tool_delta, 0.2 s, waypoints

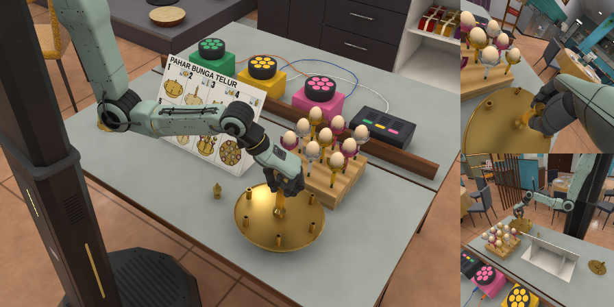R 141 882 866, 0 100 0, 97 0 -22, 18, tips 19 37 149, 31 74 150, 8 73 150, -14 52 68. Base. Camera 1060, 0 66 75, 100 0 0

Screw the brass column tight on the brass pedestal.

R501501500500500528485t502509498i499497499m500497499r500499501
